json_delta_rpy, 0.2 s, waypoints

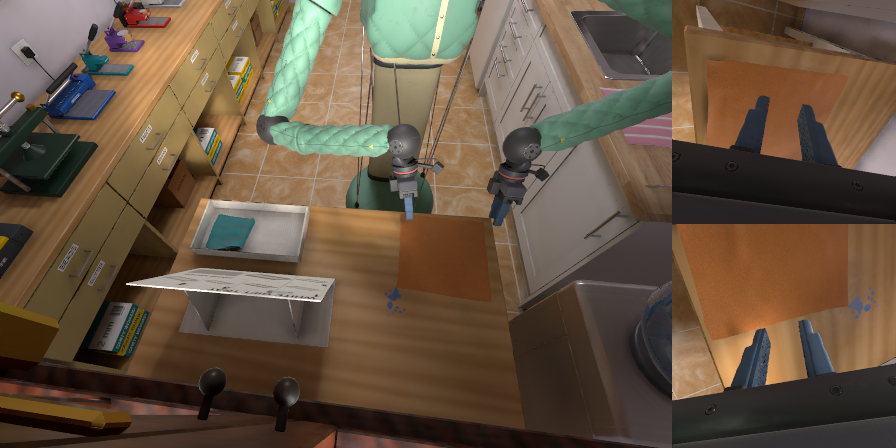R 637 1 114, 43 19 -88, 89 3 45, 31. L 638 243 114, 44 -4 -90, 90 0 44, 31. Base. Camera 1157 -110 868, -52 -11 -85, -12 99 -5

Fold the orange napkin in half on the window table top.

{"right": {"position": {"x": 71.7, "y": 6.5, "z": 24.0}, "rotation": {"roll": -10.5, "pitch": 16.7, "yaw": -6.0}, "grip": 0.32}, "left": {"position": {"x": 71.4, "y": -7.6, "z": 22.0}, "rotation": {"roll": 1.7, "pitch": 17.7, "yaw": 1.1}, "grip": 0.32}, "base": {"forward": -0.2, "left": 0.6, "turn_left": 0.0}}
